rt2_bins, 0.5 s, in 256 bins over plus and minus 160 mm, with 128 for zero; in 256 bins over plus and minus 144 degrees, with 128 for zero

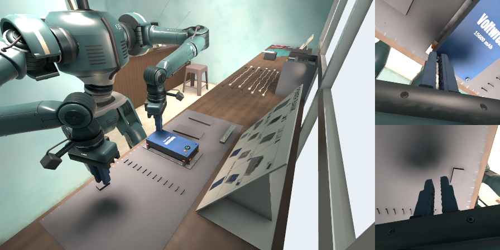R 391 -301 73, 0 0 -100, -97 -25 0, 12. L 348 -9 59, 0 0 -100, 42 -91 0, 6. Base. Camera 754 -465 462, -43 72 -54, 85 52 2

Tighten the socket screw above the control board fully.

0 128 128 128 128 128 128 227 128 129 128 128 128 72 255 128 128 128
